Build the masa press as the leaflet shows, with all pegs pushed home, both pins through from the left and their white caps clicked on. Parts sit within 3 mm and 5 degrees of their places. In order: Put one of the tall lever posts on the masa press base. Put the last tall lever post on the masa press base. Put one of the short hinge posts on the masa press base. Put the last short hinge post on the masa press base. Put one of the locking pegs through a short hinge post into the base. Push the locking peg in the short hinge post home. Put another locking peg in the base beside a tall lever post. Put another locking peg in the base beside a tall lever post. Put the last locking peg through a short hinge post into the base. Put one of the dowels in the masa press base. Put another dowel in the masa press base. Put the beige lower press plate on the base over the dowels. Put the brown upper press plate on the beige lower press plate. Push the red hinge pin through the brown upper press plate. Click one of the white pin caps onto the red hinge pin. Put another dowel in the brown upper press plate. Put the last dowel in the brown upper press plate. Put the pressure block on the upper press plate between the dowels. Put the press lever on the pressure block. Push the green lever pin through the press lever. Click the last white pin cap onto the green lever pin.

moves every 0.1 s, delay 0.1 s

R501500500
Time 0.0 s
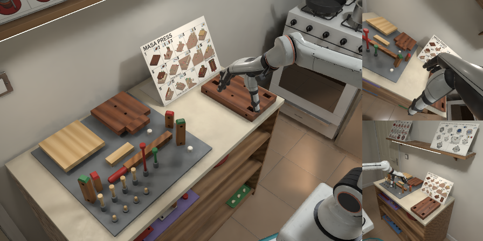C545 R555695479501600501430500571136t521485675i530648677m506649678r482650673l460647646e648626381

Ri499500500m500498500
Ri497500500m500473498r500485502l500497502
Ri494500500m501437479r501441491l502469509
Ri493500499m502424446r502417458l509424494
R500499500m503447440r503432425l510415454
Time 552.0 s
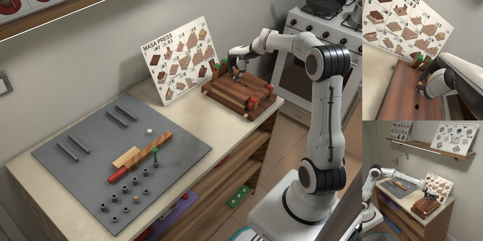C545 R566738567499600499450500587007t521546677i522587678m509562597r486558587l469556580e607635448

Rm500500507r500500503l501500502
R501496499r500500503l501500502
R501493499r500500503
R500490499r500500503
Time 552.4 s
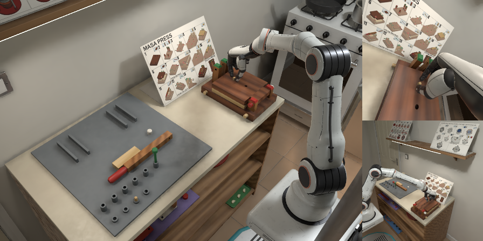C545 R567737567499600499450500587005t521547677i522586678m509562605r486557591l470556584e607635448

R500490499
R500491498
R500493498
hold
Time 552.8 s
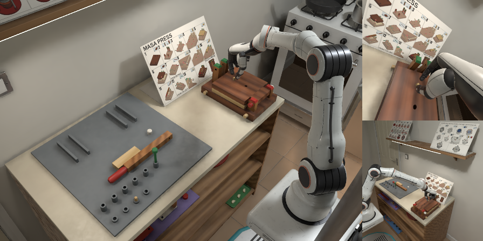C545 R566734567499600500450500587005t521547677i522586678m509562605r486557593l470556584e607634447

hold
hold
Rt500506500i500495500
hold
Rt500506500i501494500
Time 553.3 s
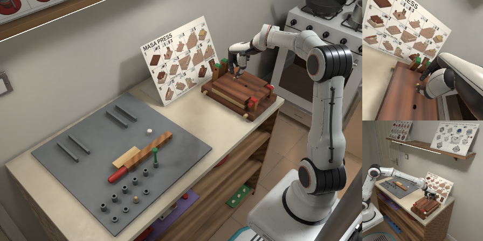C545 R566733567499600500450500587001t521550677i522583678m509562605r486557593l470556584e607634447

Rt500505500i501494500
Rt500505500i501494500
Rt500505500i501494500
Rt500504499i500496499
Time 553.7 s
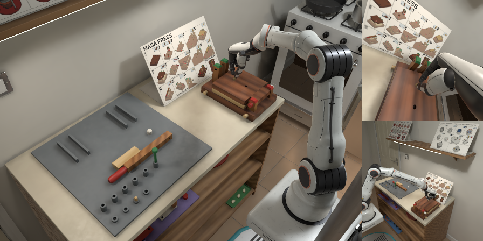C545 R566733567499600500450500587000t522556677i523577679m509562605r486557593l470556584e607634447

R501501499t501512496i502487496m500500497r500500497l500500498
R500503498t501518493i503482493m500499495r500500496l501500496
R500504498t503526490i505474489r500500496l501501496
R500503499i505474489m500500495r500500496l501501496
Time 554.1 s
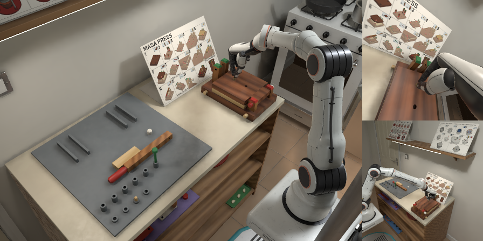C545 R566734567499600500450500587000t521559676i523574678m509561601r486557590l470556581e607635447

R501504499m500500495r500500496l501501497
R501504499m500500496r500501496l500501497
R500503499t503525490m500500496r500501496l500501497
R500503499i505475490m500500496r500501496l500501497
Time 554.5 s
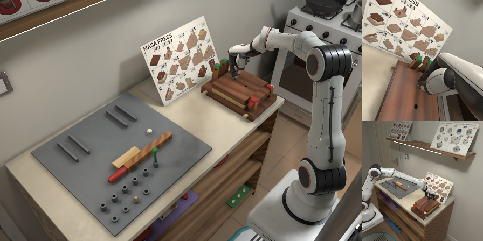C545 R566736567498600500450500587000t521559676i523574678m509561596r486558585l470557577e607635447

Rm500500496r500501496l500501497
Rt502522492i504478491m500501497l500501497
Rt502517495i503484494m500502498r499502498l500501499
Rt502516495m500502500r499502500l500500501
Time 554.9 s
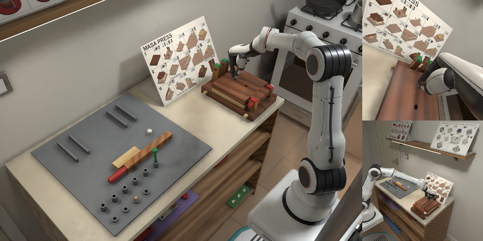C545 R566736567498600500450499587000t521558677i524573678m509562591r486559581l469559573e607635447

Rt502517494m500501502r499501501
Rt501513495i502487495m500500503r500500502l501499502
R500498498t501511496i501490496m500499503r500499502
R500490498t501501499i500500499m500499506r500500504l500499502
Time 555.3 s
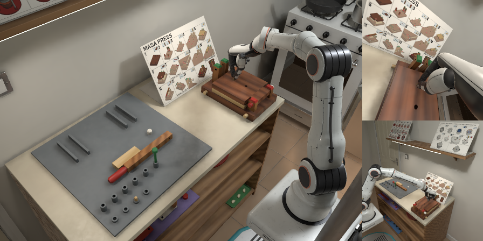C545 R566736567499600500450500587000t521559677i523574678m509563594r486560583l469558575e607635447

R499478494499500499500t500490500i498513501m500496507r500500506l501496505
R498467487499499498500t500486500i498514500m500497507r500499505l501496505
R495462478498497497500i499511500m500499505r500499503l501498505
R493464469497496496500r500500503
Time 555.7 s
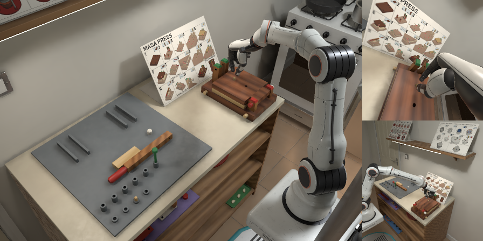C545 R565724562501600498449502586005t521546676i522587678m509560602r486558589l470554581e608632441

R489471463496496496500m499501502r500500503
R485479458495496496500m499501502r500500503l500501502
R480488454495496496500m500501502r500499502
R477493453496496497500m500501501l500501502
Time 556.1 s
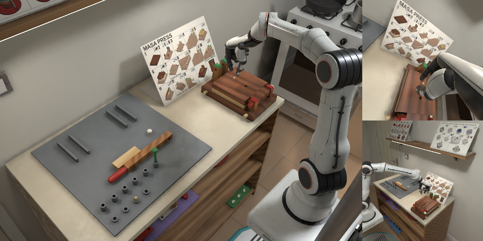C545 R560715545507600494444509583009t521545676i522589678m509561605r486558593l470555584e608628428

R476497453496495497500r500499501
R475498451495495497500r500499501
R475498450495496497500
R474498450495496498500
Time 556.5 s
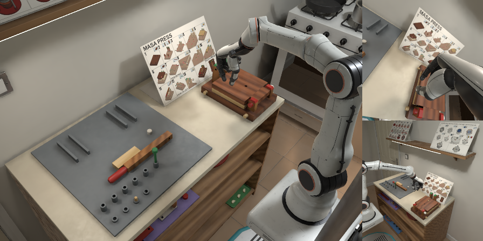C545 R549714524512599489440516579009t521545676i522589678m509562605r486557594l470556585e610626417

R475498452496495498500
R476499453496495498500
R476499452495496498500
R476500452495496498500
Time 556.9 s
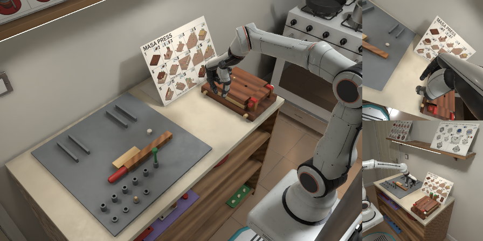C545 R539713503516598486436521574009t521545677i522589678m509562605r486557594l470556585e613625409

R476501453496496498500
R474500454497496498500
R472501454497496499500
R469502457498496501500
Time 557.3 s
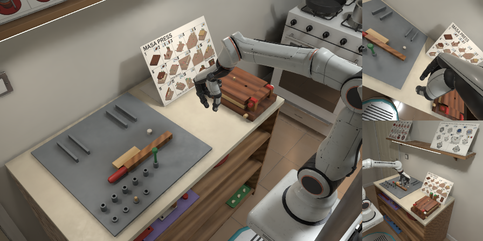C545 R528714483520597484432526569009t521545677i522589678m509562605r486557594l470556585e616625406

R469504459499497502500
R468504460500498502500
R466504460501498503500
R465503462501497503500
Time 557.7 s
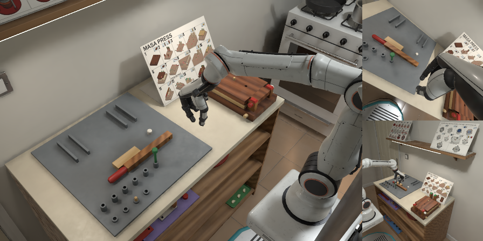C545 R514715466518597486429523567009t521545677i522589678m509562605r486557594l470556585e617625406

R465504462501497503500
R464504462501498504500
R465504461501498504500
R465503461501497503500
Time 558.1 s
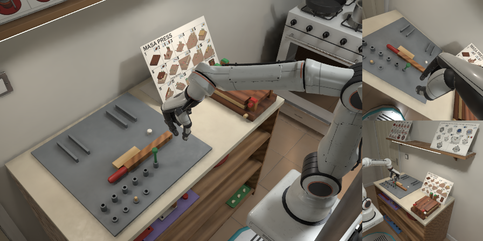C545 R498717449516598489426519565009t521545677i522589678m509562605r486557594l470556585e612625408

R465503460501497503500
R466503461501498504500
R466504461501498504500
R466505462501497503500
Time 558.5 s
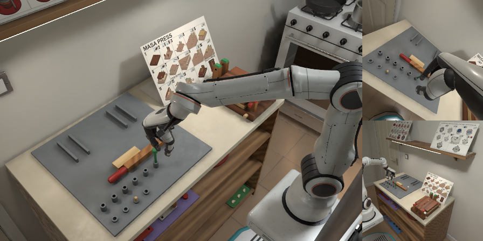C545 R483719432512599492423514563009t521545677i522589678m509562605r486557594l470556585e603626409

R468510464502497504500
R470515468502498505500
R473523472502498505500
R475532476503497506500
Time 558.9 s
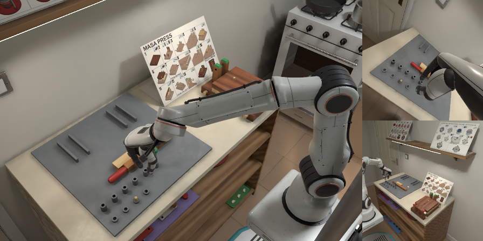C545 R469726418508600497421508560009t521545677i522589678m509562605r486557594l470556585e592628407

R480538482503497506500
R486541486502498505500
R492536492501499504500
R497528497501500503500
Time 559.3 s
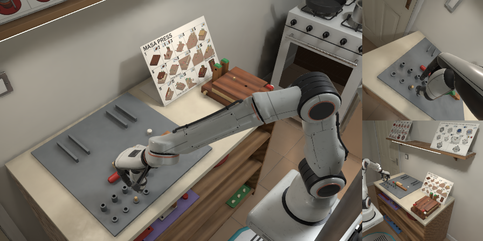C545 R462743412503600501418502558009t521545677i522589678m509562605r486557594l470556585e582631405

R500516500
R502507501
hold
hold
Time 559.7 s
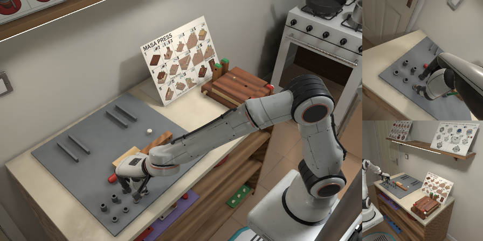C545 R461747411501600501418500558009t521545677i522589678m509562605r486557594l470556585e581632404

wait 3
R501499502
hold
R502499501
hold
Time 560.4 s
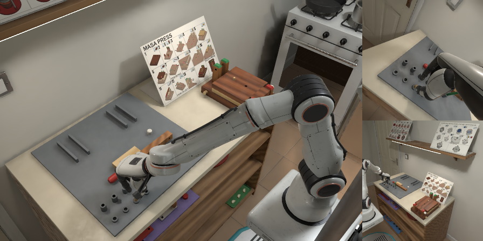C545 R461747412501600501419500558009t521545677i522589678m509562605r486557594l470556585e581632405

hold
R501500500
R501502500
R502505500
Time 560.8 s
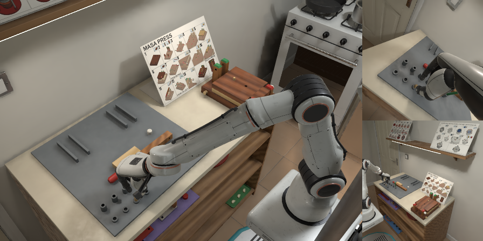C545 R462748412501600501419500558009t521545677i522589678m509562605r486557594l470556585e581632405

R503508500499499501500
R503509500
R503509501
R502509500
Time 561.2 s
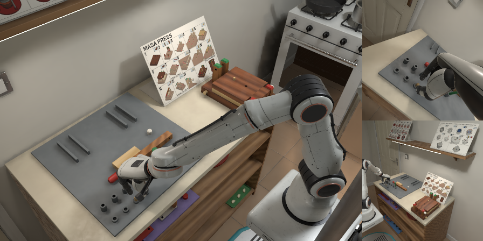C545 R462752412500600500418500557009t521545677i522589678m509562605r486557594l470556585e580632405

R501509500
R501506500
R501504500
hold
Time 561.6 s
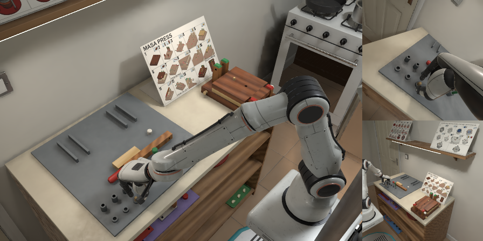C545 R462755412500600500418500557009t521545677i522589678m509562605r486557594l470556585e578633405

hold
hold
Rt500505500i500494500
hold
Rt500505500i500493500
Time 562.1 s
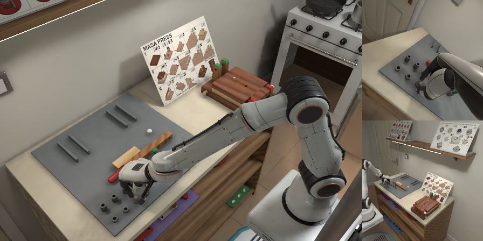C545 R462755412500600500418500557003t521548677i522584679m509562605r486557594l470556585e578633405

Rt500504500i501494500
Rt500504500i501494500
Rt500501500i500497499
Rt501508497i502490496m500500498r500500498l501500498
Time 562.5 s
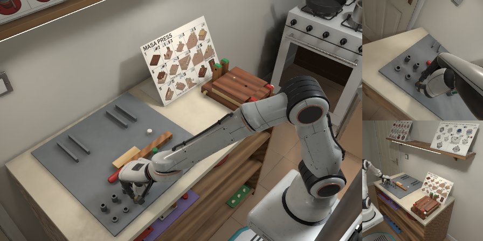C545 R462755412500600500418500557000t521550677i523580679m509562605r486557594l470556585e578633405

Rt502517494i503483493m500499495r500500496l501500496
Rt503523491i504478491r500500496
Rt502522492m500500495r500500496l501501496
Rm500500495r500500496l501501496
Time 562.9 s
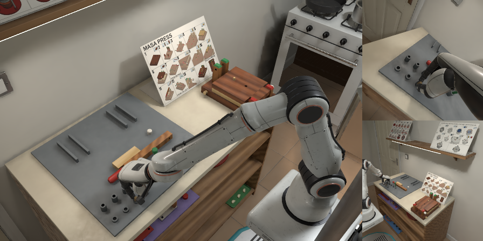C545 R462755412500600500418500557000t521552676i523579678m509561600r486557589l470556580e578633405

Rt502521493r500501496
Rm500500496r500501496l500501497
Rm500500496r500501496l500501497
hold
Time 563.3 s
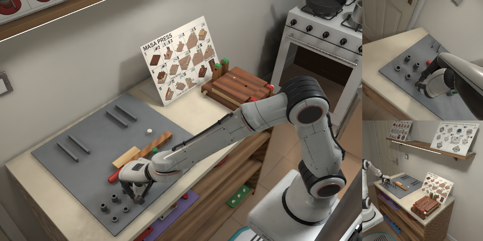C545 R462755412500600500418500557000t521552676i523579678m509562595r486558584l470558576e578633405

Rm500500496r500501496l500501497
hold
Rt503521493m500501497r499502498
Rm500502498r499502499l500501499
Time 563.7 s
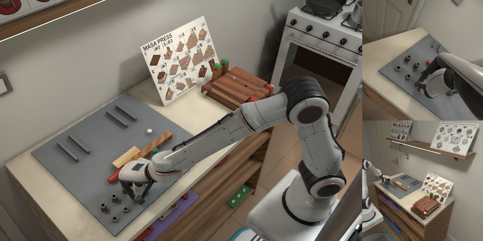C545 R462755412500600500418500557000t521552676i523579678m509562590r486559580l470559573e578633405

R501498500
R501495500r500502499
R501492500
R502490500
R502486499
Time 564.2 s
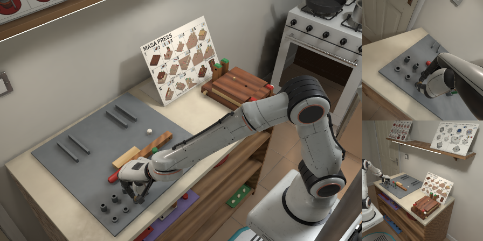C545 R462753412500600500418500557000t521552676i523579678m509564589r486561580l469560572e579632405

R501482499
R502473500499501498500
R504463501498501497500
R506454502497501496500
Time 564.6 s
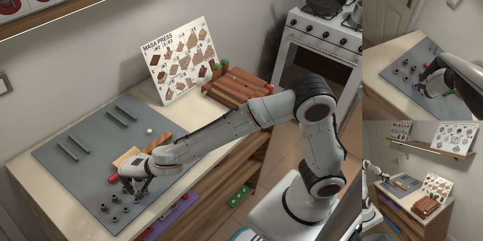C545 R463744411502600500419502558000t521552676i523579678m509564589r486561580l469560572e585630405

R509452503497502495500
R514457508497502494500
R520467518497502495500
R527479528497502496500
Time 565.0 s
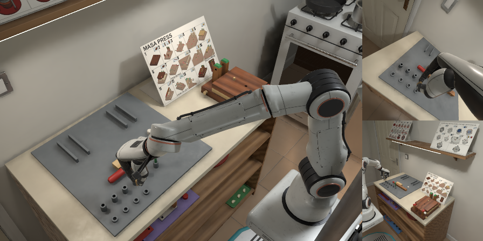C545 R468725414508600495420509560000t521552676i523579678m509564589r486561580l469560572e593628407

R534488535497502497500
R538493538498502497500
R539494538498503497500
R539494538498503497500
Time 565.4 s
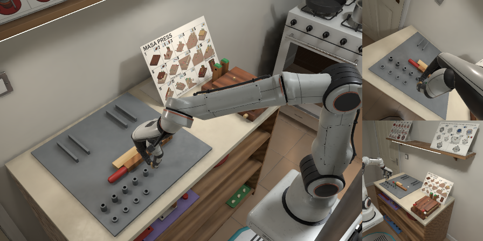C545 R482720428511599491423514562000t521552676i523579678m509564589r486561580l469560572e605626409

R539494539499502497500
R538495539499502497500
R537495539499502497500
R536495540499502497500
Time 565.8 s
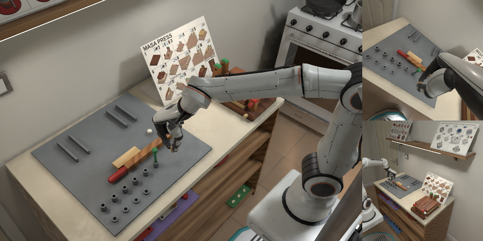C545 R498718445514598488425518564000t521552676i523579678m509564589r486561580l469560572e615625407

R536495541499503497500
R536495542499503496500
R536495542499502496500
R537495541499502497500
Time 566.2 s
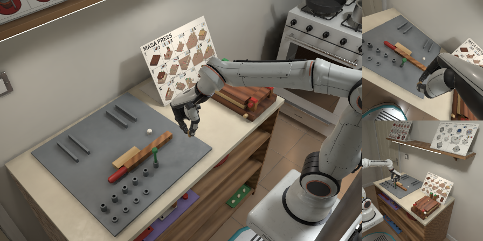C545 R513716462517597484428523566000t521552676i523578678m509564589r486561580l469560572e619625405

R537494539499502497500
R536495538499502497500
R535496541500503498500
R535498543502503499500
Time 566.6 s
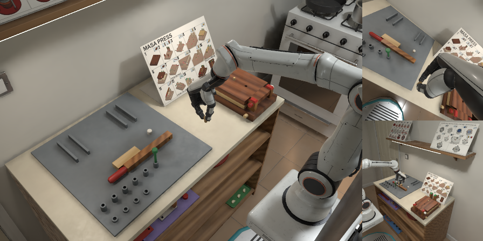C545 R529714479519596481431526567000t521552676i523578678m509564589r486561580l469560572e618625404

R533500543503502501500t504521493
R532501543504502502500
R531501543504503502500
R531501544504503502500
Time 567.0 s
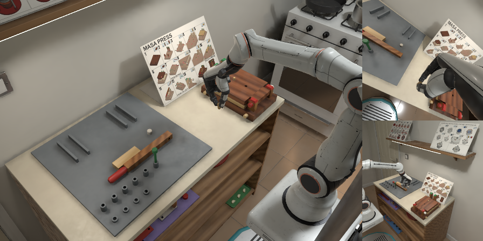C545 R543714498515597484433522571000t522552676i523578678m509564589r486561580l469560572e616625406

R531502546504502502500
R531502545505502502500
R531502544505503502500
R531502543504503502500
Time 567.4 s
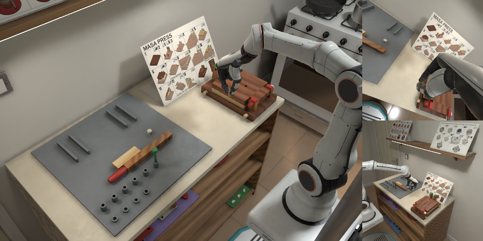C545 R556715518511599488435516574000t522552676i523578678m509564589r486561580l469560572e613625413

R530502542504503502500
R530502543505503502500
R530502543505502503500
R528506541505502503500
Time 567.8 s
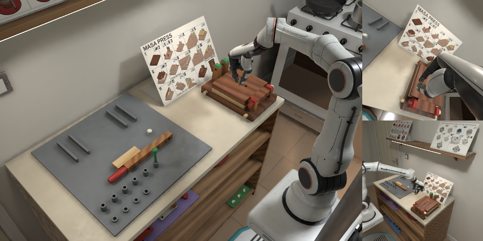C545 R568716537507599492437510577000t522552676i523578678m509564589r486561580l469560572e612627423

R525515538505503503500
R520525531505503503500
R515533524505502502500
R508533514504501502500
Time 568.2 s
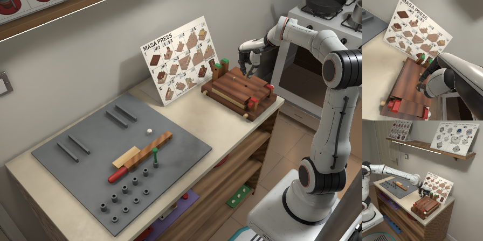C545 R578724552502600498439503579000t522552676i523578678m509564589r486561580l469560572e612629434

R502527506
R500518501
R499508499
hold
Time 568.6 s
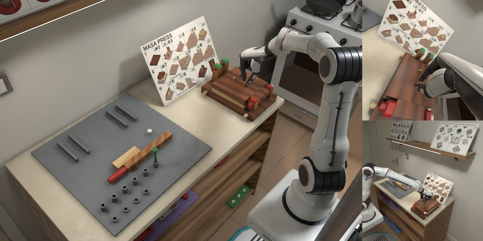C545 R579734555500600500440500580000t522552676i523578678m509564589r486561580l469560572e612630438

hold
hold
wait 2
R500500498
R500500497
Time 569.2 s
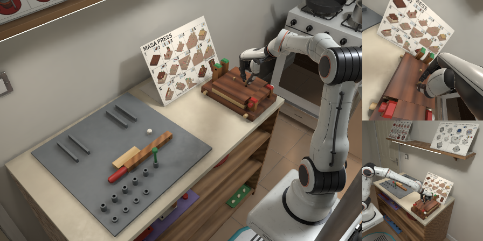C545 R579734555500600500440500580000t522552676i523578678m509564589r486561580l469560572e612630437

hold
hold
hold
R500500500499500500500
R501501501
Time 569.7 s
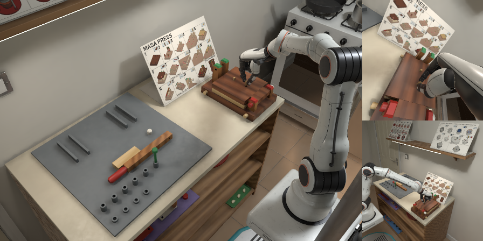C545 R579734555500600500440500580000t522552676i523578678m509564589r486561580l469560572e612630438

R502502502498500501500
R502502501
hold
R500499499
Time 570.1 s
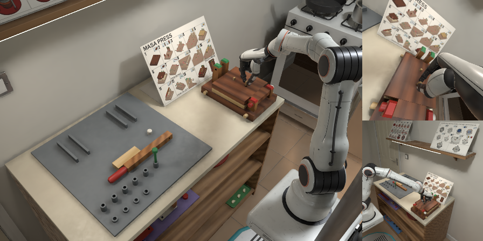C545 R579735556499600498440501580000t522552676i523578678m509564589r486561580l469560572e612631439

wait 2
R500500500
R500501500
R500502499
hold
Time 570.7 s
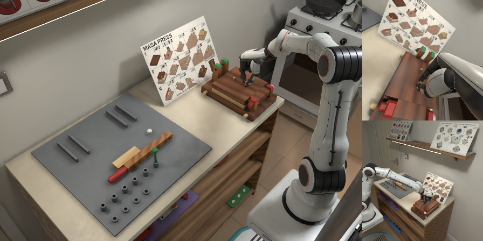C545 R579736556499600498440501580000t522552676i523578678m509564589r486561580l469560572e612631440

R500502499
R501502499
R501503499
hold
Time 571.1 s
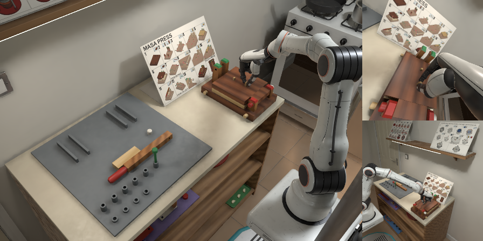C545 R579737556499600498440501580000t522552676i523578678m509564589r486561580l469560572e612631440

R500501500
hold
hold
hold
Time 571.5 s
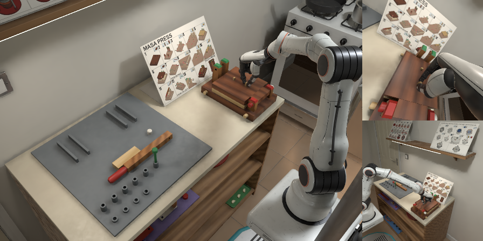C545 R579738556499600498440501580000t522552676i523578678m509564589r486561580l469560572e612631441

Rt502511497i502489497
Rt499500500i500499500
Rt500499500i500501500
Rt500499500i499501500
Rt501499499i500502499
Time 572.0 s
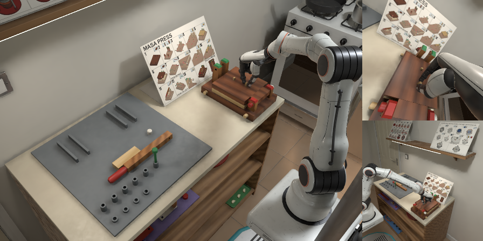C545 R579738556499600498440501580001t522550676i523580679m509564589r486561580l469560572e612631441

Rt500498499i499502499
Rt500497499i500503499
Rt500498500
Rt500500501i500503501m500501505r500500504l500500503
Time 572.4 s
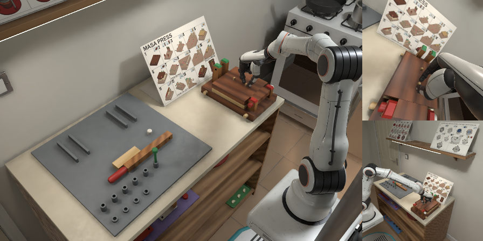C545 R579738556499600498440501580005t522547675i523583677m509564589r486561580l469560572e612631441

Ri499503501m500500507r500499506l501497507
R500497499m500496508r500497510l500498505
R501495498t499500500m500498508l501497507
R501492498m500501505r500500503l501498506
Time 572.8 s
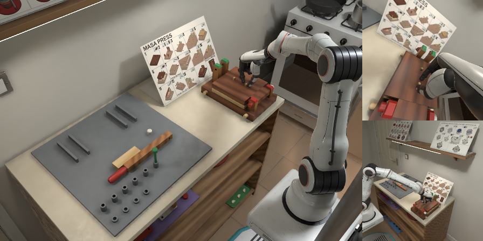C545 R579737556499600498440501580004t522548676i522586678m509561599r486558589l469557579e612631440

R500491499m500502505r500500503l501498504
R500491499l500500502
R500493499
R500495499m499499502r500499502
